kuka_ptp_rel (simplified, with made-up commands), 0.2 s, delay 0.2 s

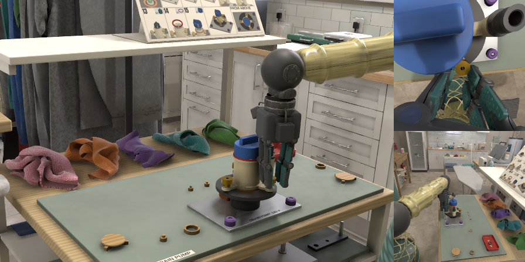R joints 145 55 54 127 -60 -83 95, 539 -229 112, 0 0 -100, -56 -83 0, 22. Torso joints 405. Camera -42 660 533, 64 -71 -30, -73 -68 3

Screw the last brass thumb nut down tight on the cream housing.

PTP_REL {A1 -2.60, A2 1.84, A3 3.27, A4 0.25, A5 -1.18, A6 -2.23, A7 -20.94}
GRIP(34.9)
